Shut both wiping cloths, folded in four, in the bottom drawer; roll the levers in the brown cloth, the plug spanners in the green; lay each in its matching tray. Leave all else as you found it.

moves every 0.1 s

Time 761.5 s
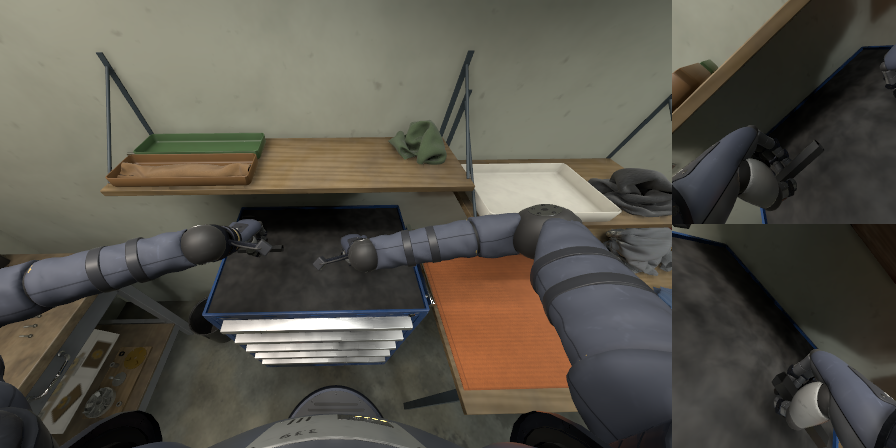C548 R504651346508600504481498598000t515539623i521554625m505552622r488557621l473557608e581570309 L441628342502600510488510401015t514469624i521440625m504439625r488442621l472443609e367570274 E500549

R493533504498500500500e487519499 L501532504498500500500
R498527501e490514499 L501529505
R500520500 L502525506499500500500
R500511499 L501521505
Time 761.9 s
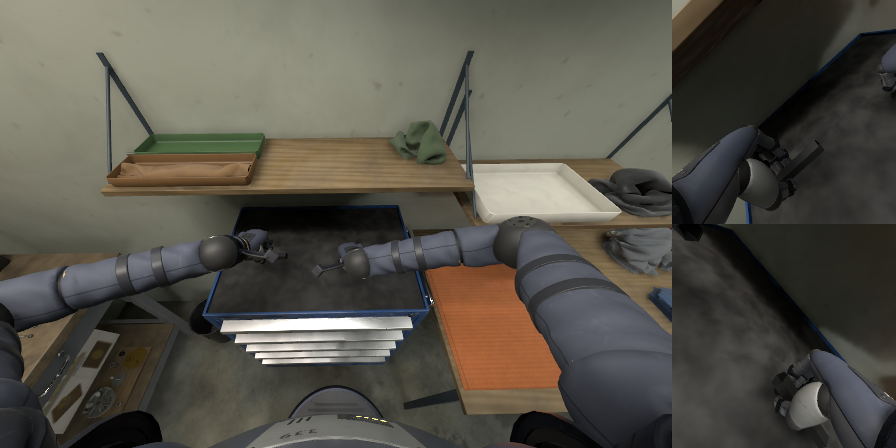C548 R503662347508600502481499598000t515539623i521554625m505552622r488557621l473557608e576577309 L441641344501600507488507401015t514469624i521440625m504439625r488442621l472443609e369575275 E500549

L500515504499500501500
L499508501i499511496m500505499
hold
hold
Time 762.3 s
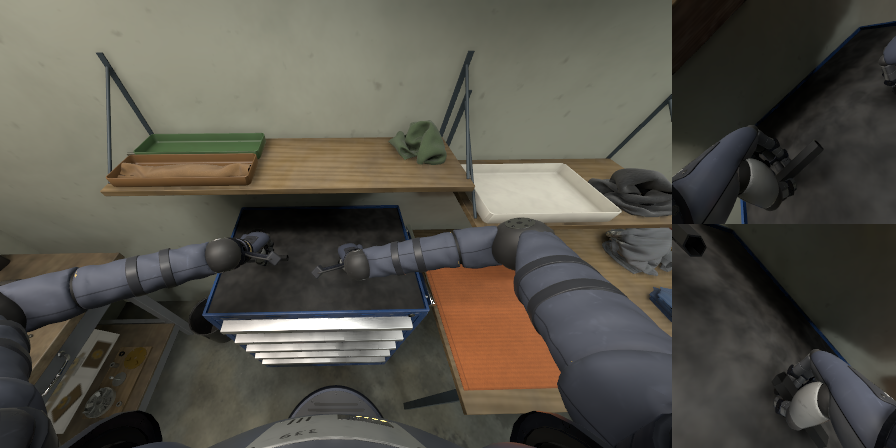C548 R503662346508600503481499598000t515539623i521554625m505552622r488557621l473557608e576578309 L441644345501600506488506401015t514469624i521440625m504439626r488443621l472443609e371577276 E500549

hold
hold
R501501501t500512496r500496498
R501502501
R500504501500501500500
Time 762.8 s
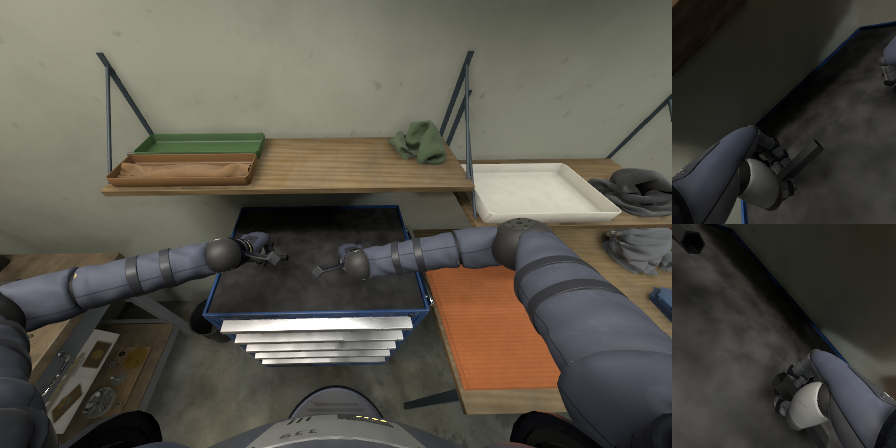C548 R503662347508600503481499598000t515539623i521554625m505552622r487557620l473557608e576578309 L441644345501600507488507401015t514469624i521440625m504439626r488443621l472443609e371577276 E500549

R500505500500501501500
R500505500
R500505501
R500504501
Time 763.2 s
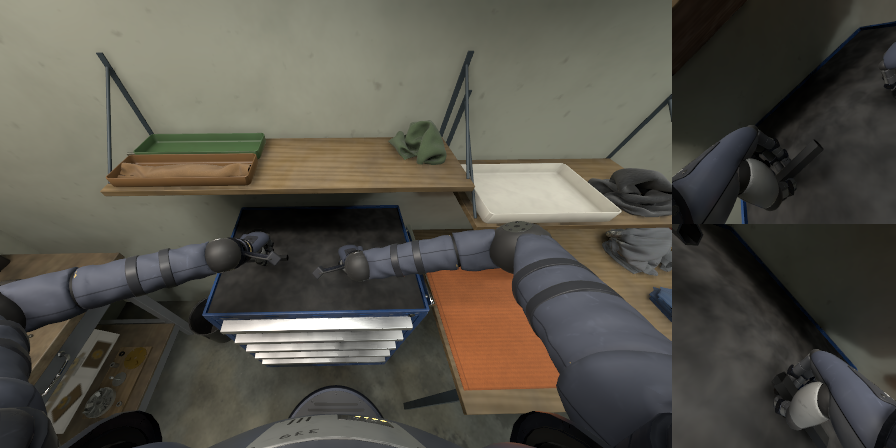C548 R503664347507600503482499598000t515539623i521554625m505551622r487557620l473557608e576580308 L441644345501600507488507401015t514469624i521440625m504439626r488443621l472443609e371577276 E500549

R500503501
hold
R500501500500500501500
hold
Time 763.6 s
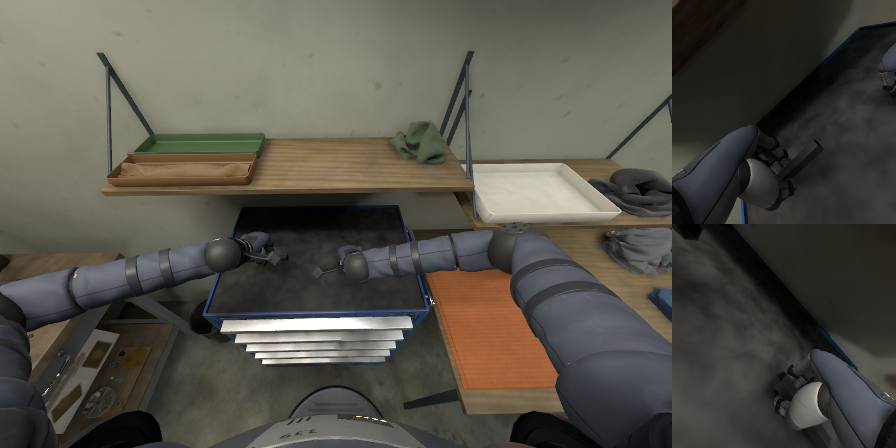C548 R503665348507600503482499598000t516539623i521554625m505551622r487556620l473556608e575580308 L441644345501600507488507401015t514469624i521440625m504439626r488443621l472443609e371577276 E500549

hold
Rt499509497i499494498m500498499r501498499
Rt500503499i500498499m500499500r500499500l501500500
Rt500499500i500501500m500501500r500501500l500501500 Lt501479493i500512496m500506497r501505498
Rt500498500i500502500m500502500r500502500l500502500
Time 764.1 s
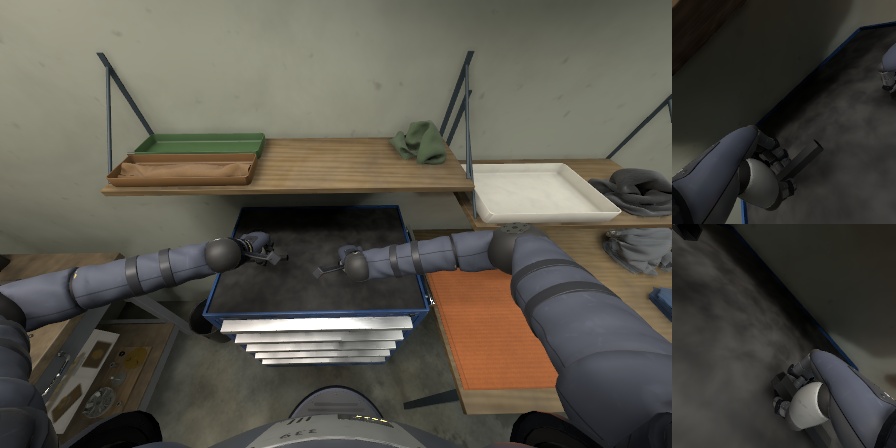C548 R503665348507600503482499598001t516538623i521555625m505552623r487557620l472557608e575580308 L441644345501600507488507401015t514469624i521440625m504439626r488443621l472443609e371577276 E500549

Rt500497500i500503500m500504500r500504500l500503500
Rt500497500i500505500m500504500r500505500l500503500
Rt499494500i500509500m500508501r500504501l500507501
Rt499494501i500510501m500510502r500503501
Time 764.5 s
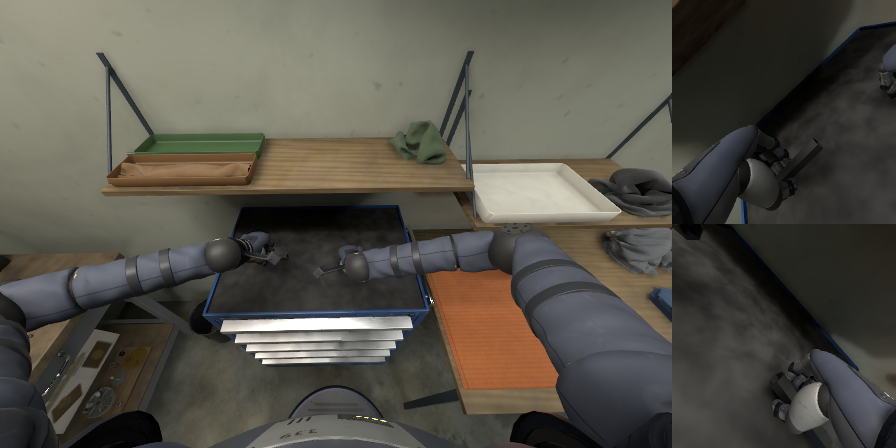C548 R503666348506600503482499598010t516533623i521560625m505557623r488562620l472561608e575580308 L441644345501600507488507401014t515469624i522440625m504440626r488443621l472443609e370577276 E500549

Rt499495501i500508501m499510503r500502501l500505501
Rt500497501i500505501m499504502r500502501
Rm500500501
Rt500498501
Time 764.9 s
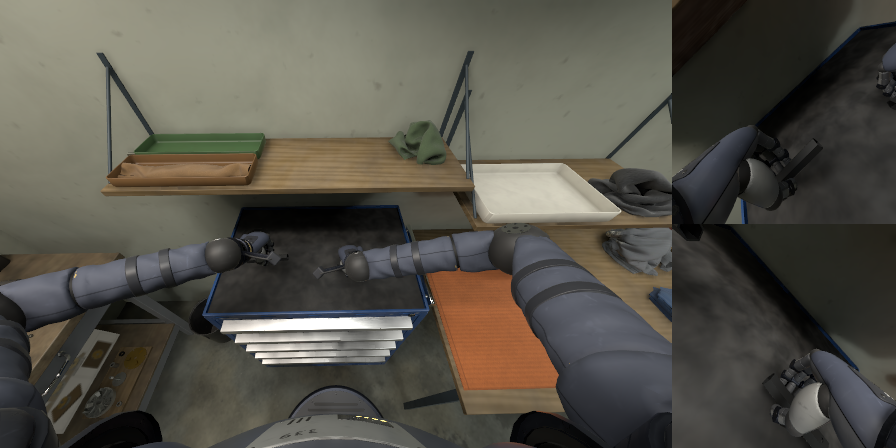C548 R503665348506600503482498598023t515528624i521567626m504565626r488564622l472566609e576580308 L441644345501600507488507401014t515469624i522440625m504440626r488443621l472443609e371577277 E500549

Rt500501500r500498500l500498500
Rt500507499i500496499m500498499r500496500l500496500
Rt501511497i500493498
Rt501509498i500495499m500498499r500499500l500499500
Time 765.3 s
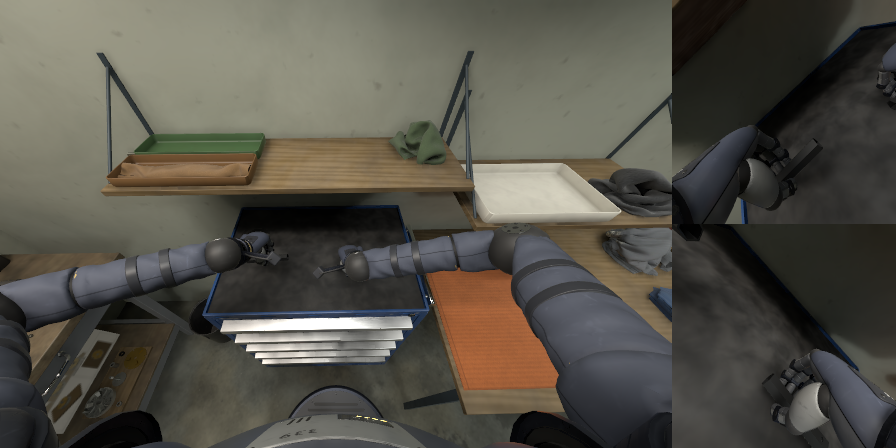C548 R503665348506600502482499598019t515531624i521566625m504564625r488561622l472563609e576580308 L441644345501600507488507401014t515469624i522440625m504440626r488443621l472443609e371577277 E500549

Rt500501500i500501500m500500501r500501500l500501500
Rt499494501i500504501m500502501r500503500l500503500
Rt499493501i500506501m500504501r500504500l500504500
Rt500492501i500506501m500505500r500505500l500505500
